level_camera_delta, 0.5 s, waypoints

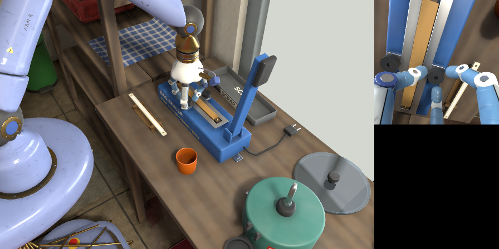R -1 669 732, -2 100 0, -93 -1 -38, 33, tips 0 -24 147, 21 12 146, -21 13 147. Base. Camera 1562, 0 73 69, 100 0 0

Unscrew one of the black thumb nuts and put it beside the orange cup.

R500504500500499500487t500505500i496497501m505496500 B500500500
